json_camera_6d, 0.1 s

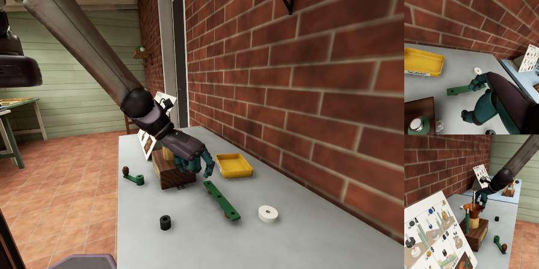R -22 102 513, 11 87 47, 95 4 -30, 55, tips 15 11 124, 24 82 125, 7 82 125, -10 40 66, -22 39 59. Base. Camera 348, -2 -95 -31
{"arm": {"position": [-0.022, 0.102, 0.513], "rotation": [0.279, -0.486, 0.828, 0.954, 0.040, -0.298], "gripper": 0.055, "thumb": [0.015, 0.011, 0.124], "index": [0.024, 0.082, 0.125], "middle": [0.007, 0.082, 0.125], "ring": [-0.010, 0.040, 0.066], "little": [-0.022, 0.039, 0.059]}, "base": [0.000, 0.000, 0.000]}

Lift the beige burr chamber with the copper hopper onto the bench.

{"arm": {"position": [-0.074, 0.086, 0.525], "rotation": [0.667, -0.534, 0.520, 0.694, 0.189, -0.695], "gripper": 0.062, "thumb": [0.015, 0.007, 0.124], "index": [0.024, 0.086, 0.125], "middle": [0.007, 0.086, 0.125], "ring": [-0.010, 0.040, 0.066], "little": [-0.021, 0.039, 0.059]}, "base": [0.000, 0.000, 0.000]}
